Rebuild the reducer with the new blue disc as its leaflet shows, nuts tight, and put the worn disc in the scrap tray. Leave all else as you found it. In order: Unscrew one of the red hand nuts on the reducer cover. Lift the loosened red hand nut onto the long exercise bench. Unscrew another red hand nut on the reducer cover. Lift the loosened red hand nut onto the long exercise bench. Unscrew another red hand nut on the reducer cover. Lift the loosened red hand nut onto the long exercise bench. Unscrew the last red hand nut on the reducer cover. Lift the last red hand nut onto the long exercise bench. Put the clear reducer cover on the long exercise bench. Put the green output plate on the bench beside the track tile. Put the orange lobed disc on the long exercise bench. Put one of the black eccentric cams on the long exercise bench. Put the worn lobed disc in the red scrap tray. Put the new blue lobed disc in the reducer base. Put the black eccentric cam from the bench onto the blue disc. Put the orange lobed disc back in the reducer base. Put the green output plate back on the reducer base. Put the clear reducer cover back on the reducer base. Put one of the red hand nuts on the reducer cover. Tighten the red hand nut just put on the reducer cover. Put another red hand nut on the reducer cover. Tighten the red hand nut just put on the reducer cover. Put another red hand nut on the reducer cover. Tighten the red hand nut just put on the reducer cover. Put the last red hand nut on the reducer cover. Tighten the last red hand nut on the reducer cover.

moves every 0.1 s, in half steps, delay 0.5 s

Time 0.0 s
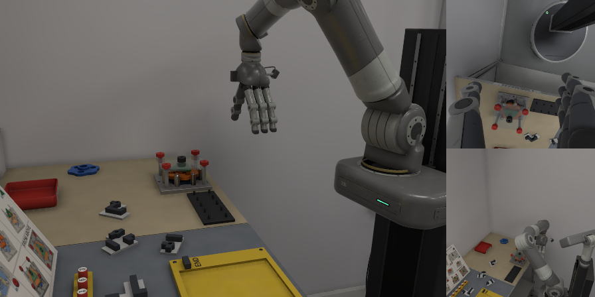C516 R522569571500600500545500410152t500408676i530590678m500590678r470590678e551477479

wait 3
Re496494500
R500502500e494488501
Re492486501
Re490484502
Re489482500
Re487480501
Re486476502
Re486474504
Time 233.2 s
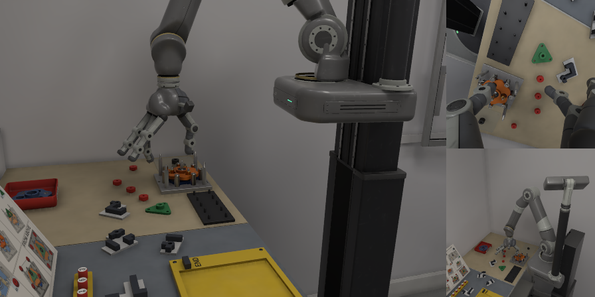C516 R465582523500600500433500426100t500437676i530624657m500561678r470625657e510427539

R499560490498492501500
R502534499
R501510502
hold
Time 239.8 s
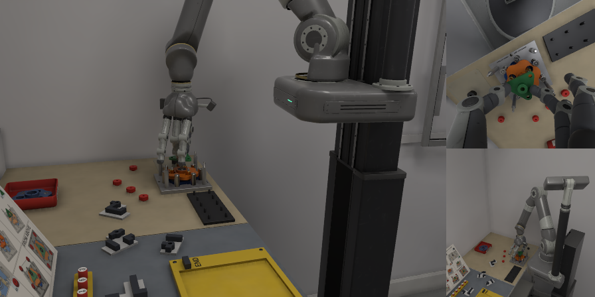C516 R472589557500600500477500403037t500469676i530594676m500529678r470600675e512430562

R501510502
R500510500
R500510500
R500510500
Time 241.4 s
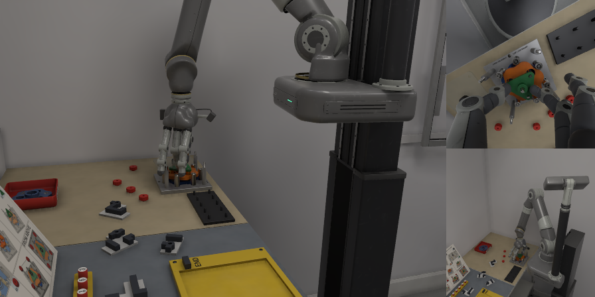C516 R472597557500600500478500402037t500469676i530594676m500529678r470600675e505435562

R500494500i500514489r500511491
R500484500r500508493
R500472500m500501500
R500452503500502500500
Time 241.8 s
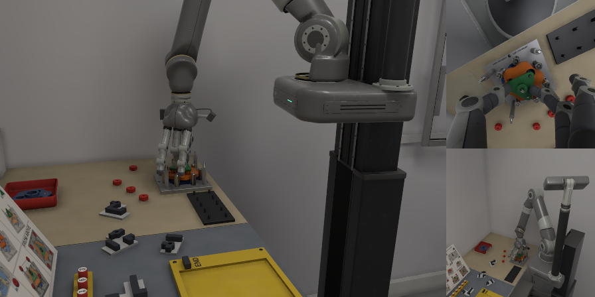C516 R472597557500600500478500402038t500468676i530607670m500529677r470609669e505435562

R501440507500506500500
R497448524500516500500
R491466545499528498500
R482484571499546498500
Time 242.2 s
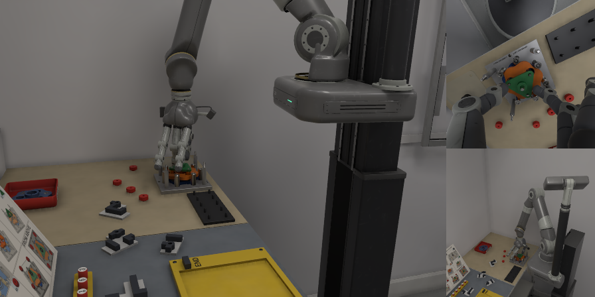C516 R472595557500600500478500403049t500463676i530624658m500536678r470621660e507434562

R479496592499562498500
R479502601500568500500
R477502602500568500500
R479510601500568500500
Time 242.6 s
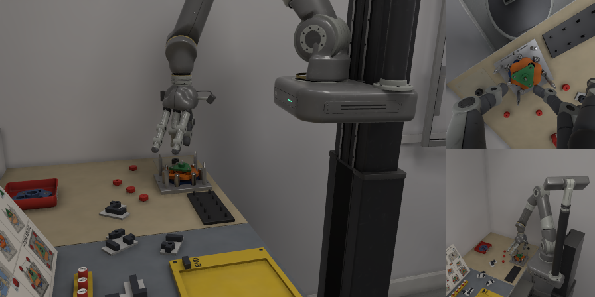C516 R471583562500600500466500406050t500463676i530625657m500536678r470623658e518427564

R479522595501562502500
R483544575501550502500
R489560552502536499500
R494568526503518500500r500502498
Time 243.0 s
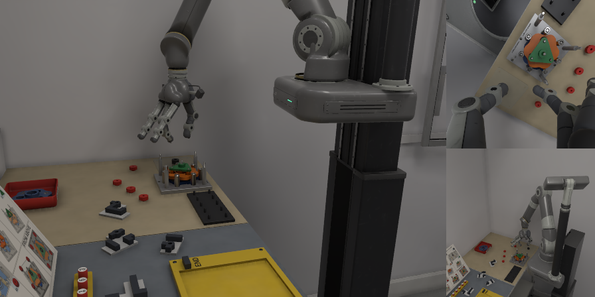C516 R466582583500600499425500434050t500463676i530625657m500536678r470623658e518430571

R496564511501506502500
R500538503
R502512499501500502500
Rr500503497
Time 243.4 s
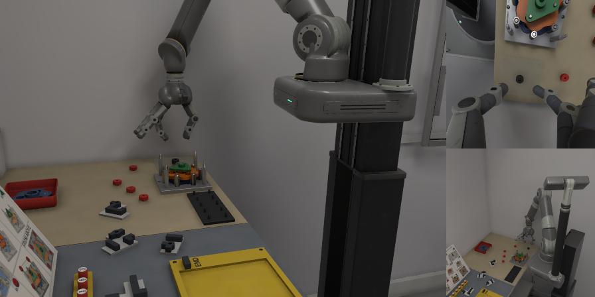C516 R463589599500600499406500466050t500463676i530625657m500536678r470623658e514436577

hold
hold
hold
R499502498t500505500m500495500r500502498
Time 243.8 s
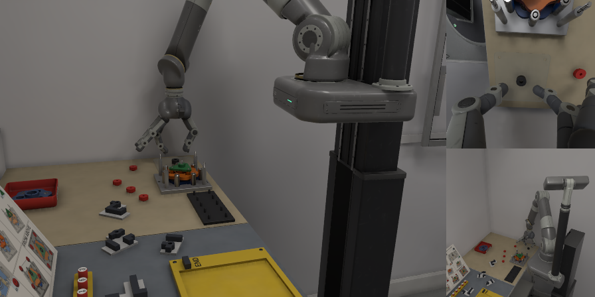C516 R462600602500600499404500472050t500463676i530625657m500536678r470623659e507445581

R499506498
R498510501m500495500
R498510501t500501500m500499500
R500510500t500508498i500497503m500488497r500501499
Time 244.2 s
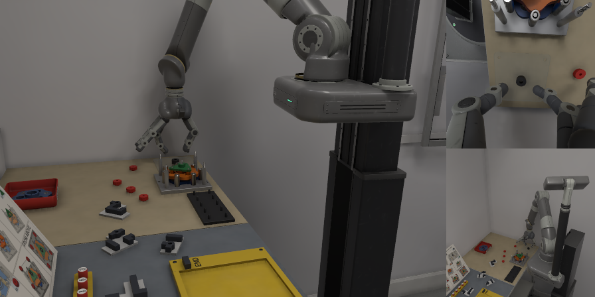C516 R462600602500600500404500471050t500463676i530625657m500536678r470622659e507445581

R500510500t500502500i500500501m500498500r500503497
R500508500t500508498i500497502m500489497r500502498
R500508500t500499501i500501499m500504502r500505496
R500508500i500502498
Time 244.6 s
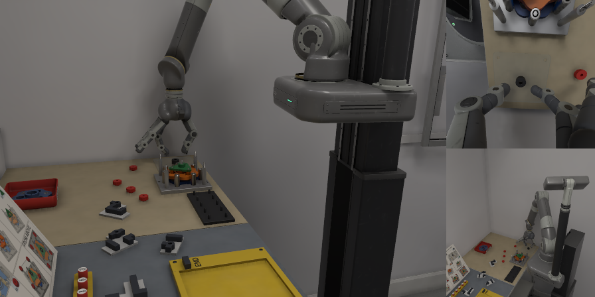C516 R462602602500600500404500471041t500467676i530625657m500531678r470621660e506446581

R500508500i500503497m500506502
R500514500i500504496
R502522499i500504496
R500520500
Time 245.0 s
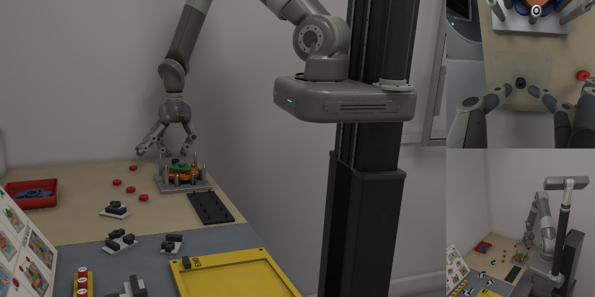C516 R462604602500600500404500471027t500472675i530621661m500523676r470621661e505448582

R500512500
R502506499
hold
R500500500
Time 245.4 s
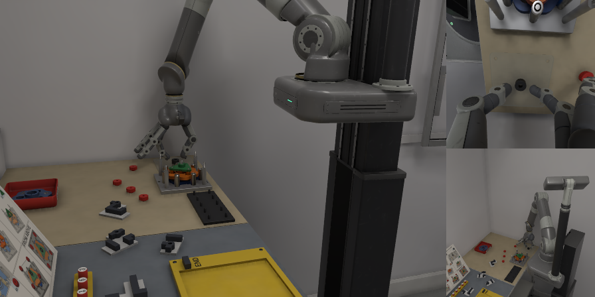C516 R462607601500600500404500471035t500470676i530621660m500528678r470625657e504449583

hold
Rt500504500i500503497m500495500
Rt500512500m500488500
Rm500488500
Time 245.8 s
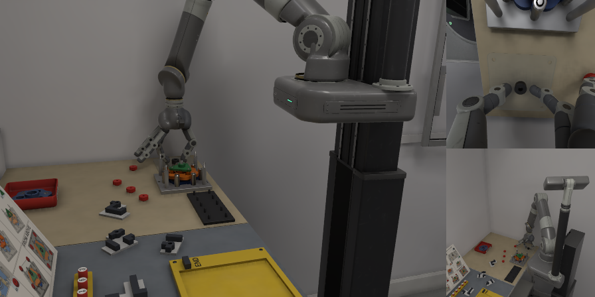C516 R462609601500600500404500471036t500470676i530621660m500529678r470625657e502452583

Rt500502500m500498499r500499500
Rt500506497i500502498m500489495r500497503
Rt500513494i500499501m500478490r500493506
Rt500518492i500495504m500471487r500493506
Ri500493505m500473488r500492506
Rt500518493i500492506m500472488r500492506
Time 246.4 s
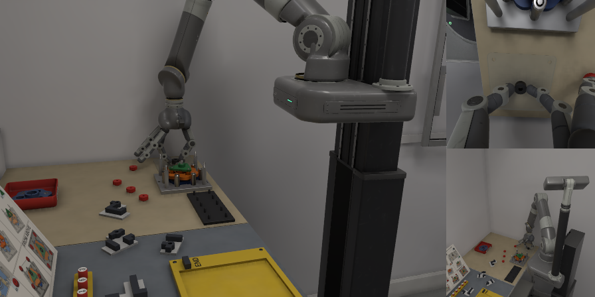C516 R462609601500600500404500471023t500476677i530620661m500522679r470625657e502451583

Rt500515495i500492505m500475490r500492506
R500498500t500509497i500492505m500484494r500492505
R500492500t500507498m500487496r500492505
R500480500i500493504r500492505
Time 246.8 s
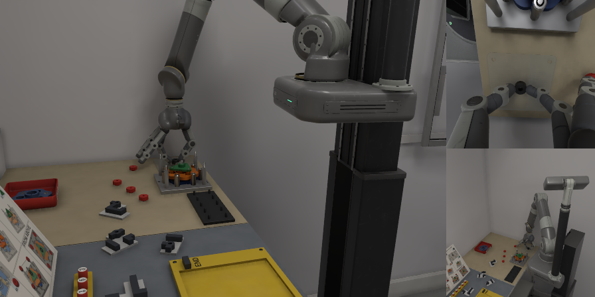C516 R462609601500600500404500471020t500477675i530615665m500520677r470617663e502452583

R500462500i500494503r500492505
R502442499r500492504e532460491
R500420497t500510496i500496502m500484494r500496502e542446485
R502406493t500512496i500496502m500481493r500497501e549440474
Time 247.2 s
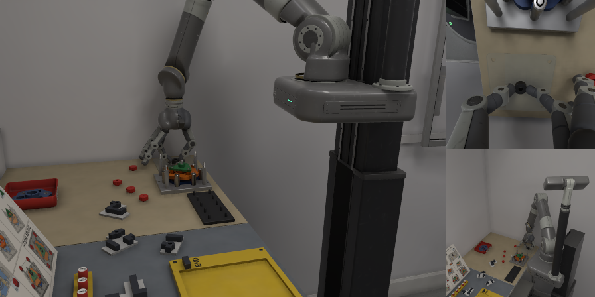C516 R462609601500600500404500471020t500477675i530607671m500520678r470609669e502452583

R504412478t500514495m500479492r500497501
R509426458t500515494i500497501m500476490
R513450436t500517493m500474488r500497501
R517470416t500518493i500498500m500473488
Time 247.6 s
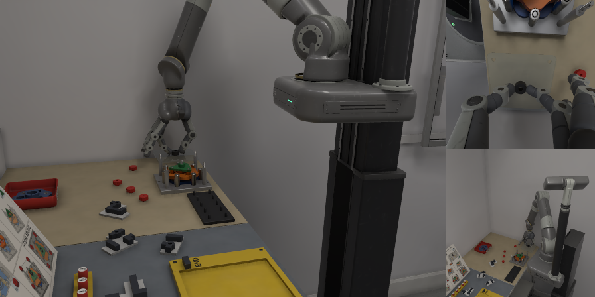C516 R462599601500600500404500471021t500477676i530600674m500521678r470599675e506446582

R521486405
R521494399
R521500399
R520502404
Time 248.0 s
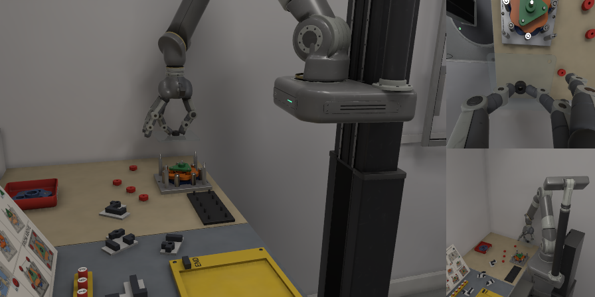C516 R464580592499600500404499471020t500477675i530596676m500520678r470595676e518431571

R519510418
R514520437
R508534461
R503540482
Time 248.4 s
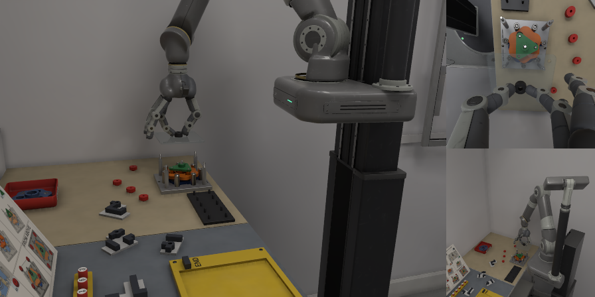C516 R468579571500600500404500471019t500477675i530594676m500520678r470594676e519425560

R500526494
hold
hold
hold
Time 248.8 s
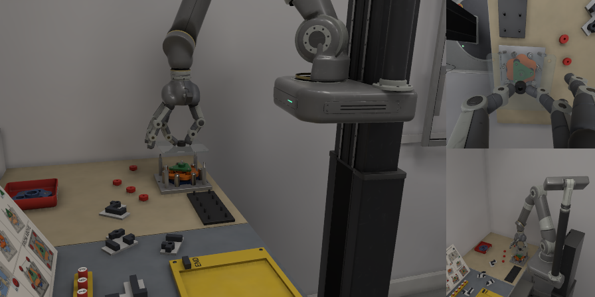C516 R472583557500600500404500471019t500477675i530594676m500520678r470594676e515425553

hold
R498504501500502500500
R498508501500506500500
R500512500
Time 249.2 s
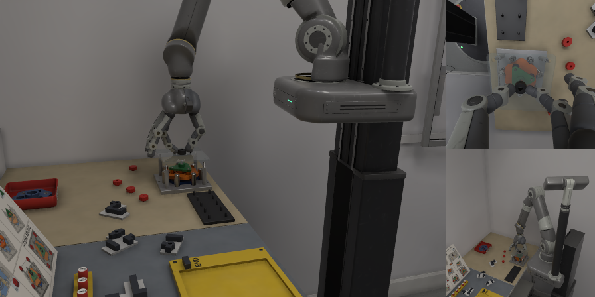C516 R472587556500600500404500471019t500477675i530594676m500520678r470594676e512427553

R500512500
R500510500
R500508500
R500510500
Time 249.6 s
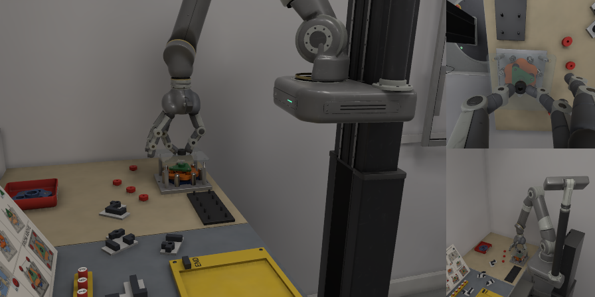C516 R471587556500600500404500473019t500477675i530594676m500520678r470594676e512428553

R500510500
R502510499
R502510499
R500506500
